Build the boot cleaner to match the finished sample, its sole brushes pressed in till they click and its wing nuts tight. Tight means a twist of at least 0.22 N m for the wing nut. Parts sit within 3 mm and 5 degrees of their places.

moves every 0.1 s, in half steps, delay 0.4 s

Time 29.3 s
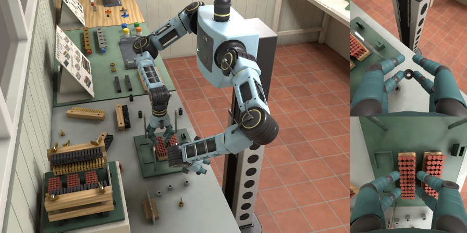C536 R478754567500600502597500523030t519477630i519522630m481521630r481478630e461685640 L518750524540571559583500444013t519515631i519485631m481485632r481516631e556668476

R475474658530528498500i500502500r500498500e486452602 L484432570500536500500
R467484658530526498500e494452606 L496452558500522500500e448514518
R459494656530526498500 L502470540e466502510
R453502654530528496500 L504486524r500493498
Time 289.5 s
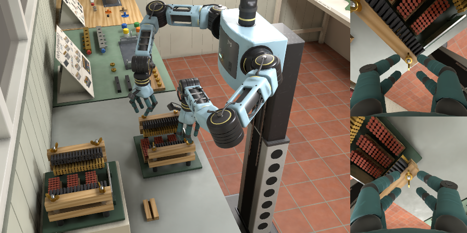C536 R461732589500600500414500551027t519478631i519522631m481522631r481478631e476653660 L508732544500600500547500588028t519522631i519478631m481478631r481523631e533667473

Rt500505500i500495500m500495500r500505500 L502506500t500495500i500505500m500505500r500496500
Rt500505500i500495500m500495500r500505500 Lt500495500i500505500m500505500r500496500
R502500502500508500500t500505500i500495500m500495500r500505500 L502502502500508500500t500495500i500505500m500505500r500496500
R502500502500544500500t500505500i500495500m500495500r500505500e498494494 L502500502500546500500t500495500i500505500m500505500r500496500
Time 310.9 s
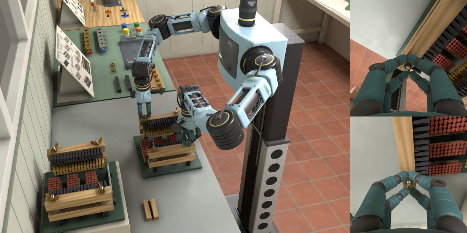C536 R461738589500600500510500400000t519493630i519506631m481508631r481494630e479669662 L507738544500600500430500572000t519504630i519491631m481494631r481508630e533669473

R504498502500532500500 L502498500500528502500
hold
R504498502 Lt500480488i500534476m500531479
hold
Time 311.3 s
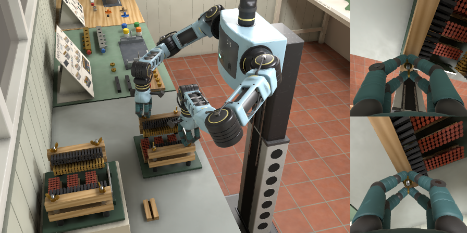C536 R461738589500600500485500401000t519492630i519505630m481506630r481493631e488691660 L507738544500600500451500587000t519504630i519491631m481494631r481508630e532667473

L502498500500500500500
Rt500519490i500472481m500472481r500528482 Lt500482490i500531480m500528482r500470480
Rt500509496i500487493m500486493r500514493 Lt500491496i500515493m500514494r500485493
R504498502500498500500t500499500i500501500m500501500r500499500 L502498500500498500500t500501500i500499500m500499500r500501500
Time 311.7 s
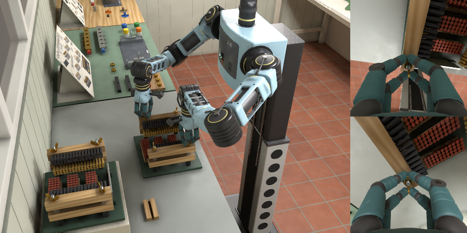C536 R461738589500600500471500404000t519492630i519506630m481507631r481493630e495701655 L507738544500600500462500592000t519504630i519491631m481494631r481508630e531667474

R504498502500486500500t500497500i500502500m500502500r500497500 L502498500500488500500t500503500i500497500m500497500r500503500
R502498500500472500500t500495500i500504500m500504500r500495500 L502498500500472500500t500504500i500496500m500496500r500504500
R502498500500438500500t500487500i500513500m500513500r500487500 L502498500500438500500t500514499i500488499m500487499r500513499
R502498500500400500500t500486501i500519499m500516500r500483500 L502498502500400500500t499520499i500486500m500480499r500515500
R502498502500370500500i500515499r500487500e480472512 L502498502500370500500i500490500m500485500r500511500
R502496502500356500500t500495500i500507500r500494500 L502498502500356500500t500507500i500495500m500493500
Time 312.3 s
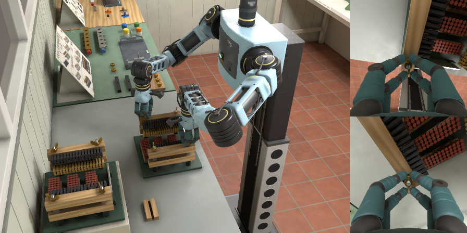C536 R461738589500600500475500403003t519490630i519509631m481510631r481491631e495701656 L507738544500600500459500591003t519508631i519488631m481491631r481511631e531667474

R502498502500350500500i500501500r500498500 L502500500500350500500t500500501r500502500
R502498502500350500500 L504500500500350500500
R500498502500350500500 L502500500500350500500
R500498500500350498500 L502498502500350500500
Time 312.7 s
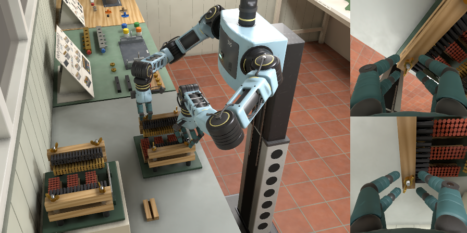C536 R461738589500600500532500405034t519476631i519526631m481524631r481475631e493697657 L507738544500600500415500553035t518527630i519476631m481475631r481524631e532669473

R502498500500350498500 L502500502500350500500e508520502
R502498500500350500500 L502500502500350500500
R502498502500350500500 L502500500500350500500
R502498502500350500500 L502498500500350500500
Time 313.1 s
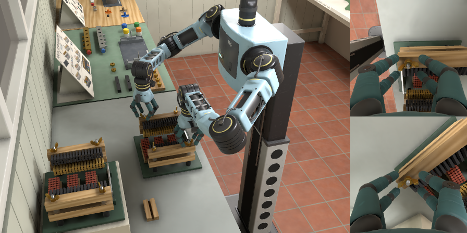C536 R461738589500600500594500465035t519475631i519526631m481526631r481475631e489692660 L508738544500600500405500469034t519525631i519475631m481474631r481525631e535674473

R502498502500350500500 L504500500500350500500
R502498500500350500500 L504500500500350500500
R502498500498350500500 L502500500500350500500
R502498502500350498500 L502500502500350502500
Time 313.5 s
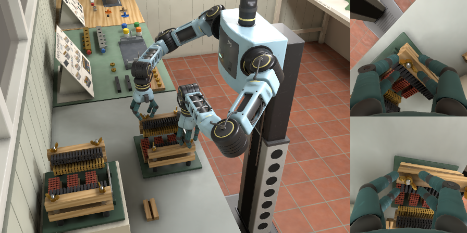C536 R461738589500600500587500550035t519475631i519526631m481526631r481475631e486687661 L507738544500600500463500407034t518525631i519475631m481474631r481525631e537677474

R502498502500350498500 L502500502500350502500
R502498502500350500500 L502500502502350502500e516524506
R500498500498350500500 L502498500502350500500
R502500500500350500500 L502498500502350500500
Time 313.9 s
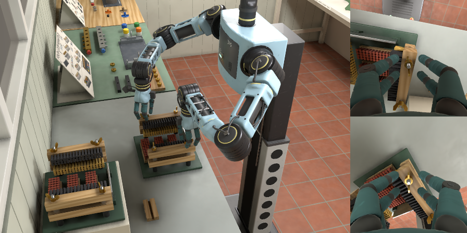C536 R461738589500600500517500599035t519475631i519526631m481526631r481475631e484682662 L508738544500600500549500413034t518525631i519475631m481474631r481525631e539682475

R502500500500350500500 L504498500500350500500
R502498500500350500500 L502500500500350500500
R502498500500350498500 L502500500500350500500
R502498502500350498500 L502500502500350500500
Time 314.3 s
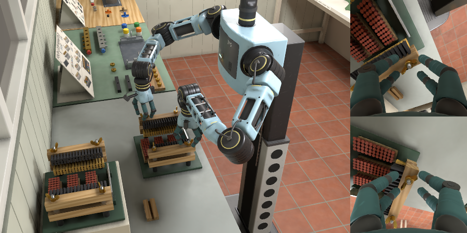C536 R461738589500600500435500576035t519475631i519526631m481526631r481475631e482678663 L507738544500600500598500482034t518525631i519475631m481474631r481525631e542687476

R502500502500350498500 L502500502500350500500e520532520
R502498500500350500500 L502500500498350500500
R502498500500362500500 L504500500500362500500
R502498500500380500500 L504500500500378500500
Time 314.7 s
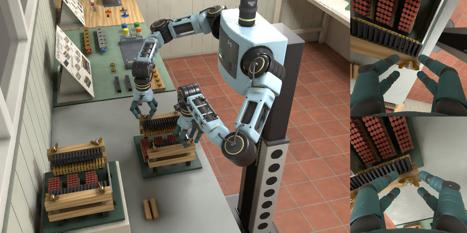C536 R461738589500600500400500498035t519475631i519526631m481526631r481475631e481674663 L507738544500600501577500564034t518525631i519475631m481474631r481525631e546693479

R502498500500394500500e492478496 L504500500500394500500
R502498502500420500500e488462494 L502500502498420500500
R502498502500452500500 L502500500498454500500
hold
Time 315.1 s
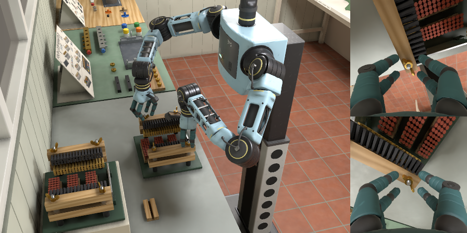C536 R461738589500600500435500424035t519475631i519526631m481526631r481475631e480671663 L508738544500600501502499600034t518525631i519475631m481474631r481525631e549698482

hold
hold
R502500500t500501500m500499500r500501500 Lt500498500i500501500m500501500r500499500
R502500500500502500500t500505500i500496500m500495500r500504500 L502498500500496502500t500495500i500505500m500505500r500495500
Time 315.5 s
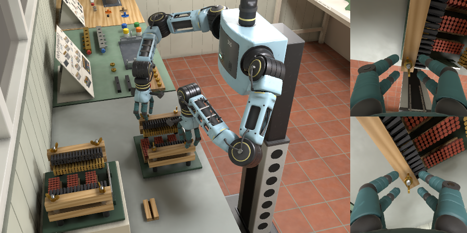C536 R461738589500600500474500404035t519475631i519526631m481526631r481475631e478666662 L508738544500600501460500592034t518525631i519475631m481474631r481525631e552703485

L502500500500494502500t500495500
R502500500500500500500t500505500i500496500m500495500r500504500e494480494 L502500500500494500500t500495500i500505500m500505500r500495500
R502500500500496500500t500505500i500496500m500495500r500504500e490466488 L502500502500496500500t500495500i500505500m500505500r500496500
Rt500505500i500496500m500495500r500504500e492468492 Lt500495500i500505500m500505500r500496500
Rt500505500i500496500m500495500r500504500 Lt500495500i500505500m500505500r500496500
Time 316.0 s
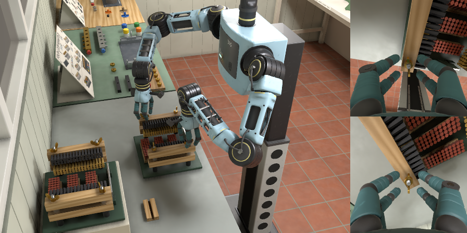C536 R461738589500600500474500403030t519478631i519524631m481523631r481477631e478666662 L508738544500600500459500591029t518522631i519477631m481477631r481523631e553703485

Rt500505500i500496500m500495500r500504500 L502500500t500495500i500505500m500505500r500496500
Rt500505500i500496500m500495500r500504500 Lt500495500i500505500m500505500r500496500
Rt500505500i500496500m500495500r500504500 Lt500495500i500505500m500505500r500496500
R502500502500508500500t500505500i500496500m500495500r500504500 L502500500500508500500t500495500i500505500m500505500r500496500
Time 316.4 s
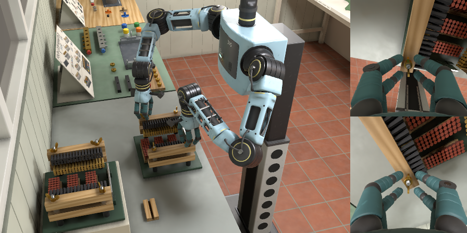C536 R461738589500600500476500403020t519484631i519520631m481518631r481481631e477662661 L507738544500600500456499590017t518516631i519483631m481483631r481518631e553703486

R502500502500548500500t500505500i500496500m500495500r500504500 L502500500500546500500t500495500i500505500m500505500r500496500
R502500502500592500500t500503500i500496500m500495500r500504500 L502500500500592500500t500495500i500505500m500505500r500496500
R502500500500626500500t500499500i500496500m500499500r500504500 L502500502500626500500i500500499m500505500r500496500
R502500500500638500500i500496501m500501500r500504501 L500500502500640500500t500495498i500508497m500505498r500494498e470460472
